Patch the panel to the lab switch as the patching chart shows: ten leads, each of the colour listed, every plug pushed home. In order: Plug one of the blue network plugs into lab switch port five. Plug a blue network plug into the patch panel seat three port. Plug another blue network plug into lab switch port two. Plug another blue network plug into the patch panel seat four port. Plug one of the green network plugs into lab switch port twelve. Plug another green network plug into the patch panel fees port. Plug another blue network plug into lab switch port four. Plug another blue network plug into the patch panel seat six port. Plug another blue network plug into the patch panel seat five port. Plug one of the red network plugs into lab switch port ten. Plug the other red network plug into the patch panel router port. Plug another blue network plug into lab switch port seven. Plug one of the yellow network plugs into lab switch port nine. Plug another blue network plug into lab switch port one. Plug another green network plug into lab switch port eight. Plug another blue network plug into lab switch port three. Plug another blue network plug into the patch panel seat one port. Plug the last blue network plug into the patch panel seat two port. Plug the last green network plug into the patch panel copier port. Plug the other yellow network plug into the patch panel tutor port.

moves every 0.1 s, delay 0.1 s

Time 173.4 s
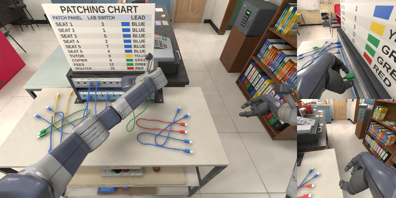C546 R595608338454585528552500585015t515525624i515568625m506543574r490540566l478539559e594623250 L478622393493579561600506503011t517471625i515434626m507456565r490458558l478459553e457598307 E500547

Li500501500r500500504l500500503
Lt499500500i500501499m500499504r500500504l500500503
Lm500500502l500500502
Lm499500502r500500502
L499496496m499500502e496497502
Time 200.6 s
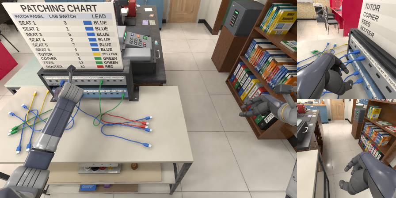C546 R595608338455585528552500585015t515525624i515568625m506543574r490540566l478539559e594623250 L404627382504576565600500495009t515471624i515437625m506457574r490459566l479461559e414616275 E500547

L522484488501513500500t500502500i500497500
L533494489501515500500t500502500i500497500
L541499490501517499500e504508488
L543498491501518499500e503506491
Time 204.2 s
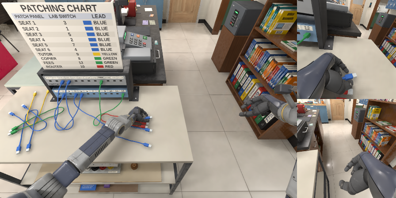C546 R595608338455585528552500585015t515525624i515568625m506543574r490540566l478539559e594622250 L500663369569570515521500402010t516470624i516434625m507457574r490459566l478461559e426624270 E500547

L500504498t498496500i500503500
Lt498495499
Lt498495500i500504500
Lt498495500
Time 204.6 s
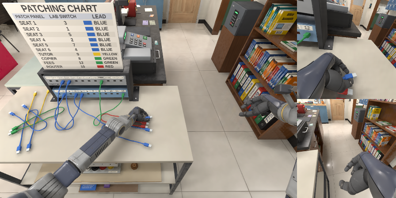C546 R595608339455585528552500585015t515525624i515568625m506543574r490540566l478539559e594623250 L500664370570570516521501402006t517467625i516436625m506457574r490459566l479461559e426624271 E500547

Li500504500
L500503498t498499499i500501499
L500501498t499488496i501512496m500500498r500500499l500500499
L500497498t500478491i503522492m500500497r500500497l500500497
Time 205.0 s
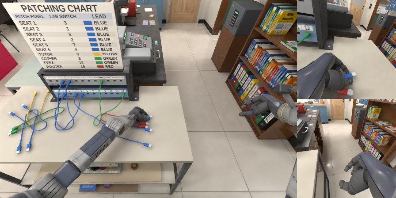C546 R595608339455585528552500585015t515525624i515568625m506543574r490540566l478539559e594623250 L500664370570570516521501402002t517464625i516437626m506457575r490459566l479461559e426624271 E500547

L499492498t501472487i504527488m500500497e497498502
L499488499t502476489i504523490m500500497r500500497l501499497e496498502
L499487499t501485494i502515494m500500497r500500497l501499498e498498502
L499492499t501490497i498512496m500500497l501499498e499499501
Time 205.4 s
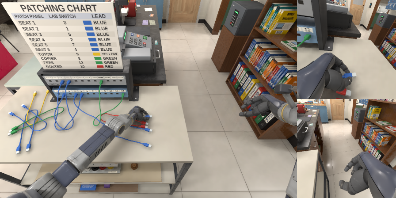C546 R595607338454585528552500585015t515525624i515568625m506543574r490540566l478539559e594622250 L500661369569571515521500402000t516462624i519439625m506457571r490460563l479461556e425624270 E500547

L500497499t504490497m500500497r500500497l500500498e499499501
Lm500500497l500500498e500499501
L500499499t504487496i501511496m500500497r500499497l500500498
hold
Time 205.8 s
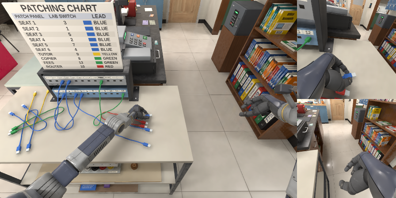C546 R595607338455585528552500585015t515525624i515568625m506543574r490540566l478539559e594622250 L500659369569571515521500402000t516463624i516439625m506457567r490460559l479460554e425624270 E500547

Li502511496m500500497r500499498l500499498
hold
hold
Lt501488496m500499499r500499499l500499499
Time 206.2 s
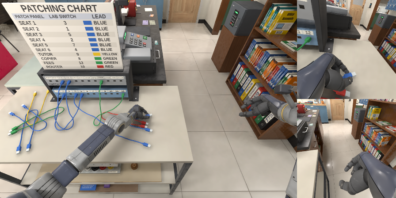C546 R595608338455585528552500585015t515525624i515568625m506543574r490540566l478539559e594623250 L500659369569571515521500402000t517463624i516439625m506456564r490459557l478459551e425624270 E500547

hold
hold
hold
hold
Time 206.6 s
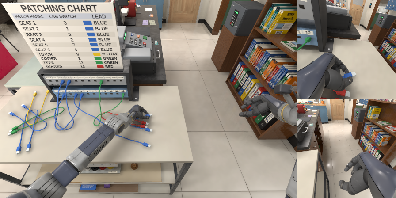C546 R595608338455585528552500585015t515525624i515568625m506543574r490540566l478539559e594623250 L500659369569571515521500402000t517463624i516439625m506456563r490458556l478458550e425624270 E500547

hold
L499499499500499500500
L496494499500497500500
L492489500500495501500
L483482502500491501500
